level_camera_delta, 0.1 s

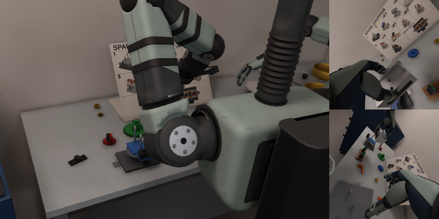R 350 503 1075, 0 100 0, -100 0 4, 81, tips 13 -10 103, 18 89 104, 3 90 105, -11 90 102. L 49 499 903, 0 100 0, 66 0 -76, 53, tips 13 -6 105, 20 -72 105, 5 -72 105, -9 -36 46. Base. Camera 1520, 3 51 86, 100 -6 0

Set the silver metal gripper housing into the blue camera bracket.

R498499498500500500500 L498498498500500500485t501481498i499510499m500510498r500500500 B494550463
